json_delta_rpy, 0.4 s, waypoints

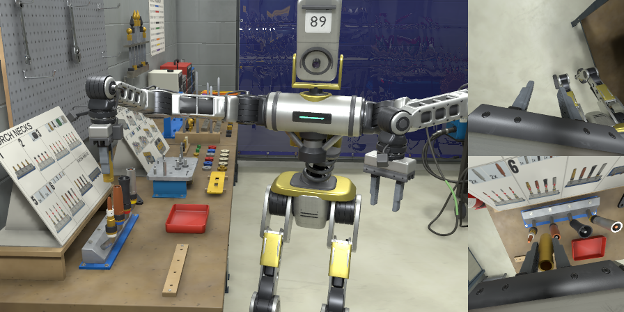R 498 -477 243, -1 1 -100, -95 -30 0, 26. L 375 223 182, 0 0 -100, -46 -89 0, 47. Base. Camera 1493 156 618, -92 -27 -29, -28 96 1

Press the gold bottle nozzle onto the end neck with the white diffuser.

{"right": {"position": {"x": 42.5, "y": 25.2, "z": -11.4}, "rotation": {"roll": -0.2, "pitch": -0.3, "yaw": 0.0}, "grip": 0.00}, "left": {"position": {"x": -0.2, "y": 0.4, "z": 0.1}}}
